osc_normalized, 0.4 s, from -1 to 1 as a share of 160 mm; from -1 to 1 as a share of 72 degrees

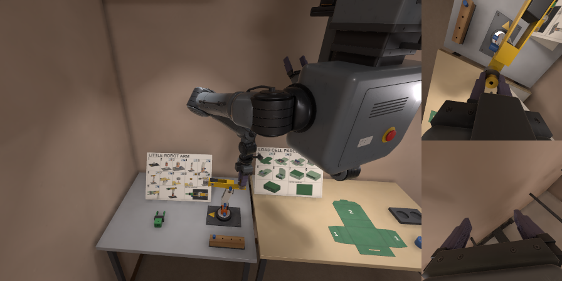R 502 -247 840, 68 0 73, 0 100 0, 94. L 358 89 278, 2 3 -100, 98 -18 1, 28. Base. Camera -361 591 1017, 79 -35 -50, -40 -92 1

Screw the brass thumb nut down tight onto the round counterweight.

[0.000, 0.000, 0.000, 0.000, 0.000, 0.000, -1.00, -0.005, 0.001, -0.001, 0.017, 0.022, -0.606, 0.18, 0.000, 0.000, 0.000]
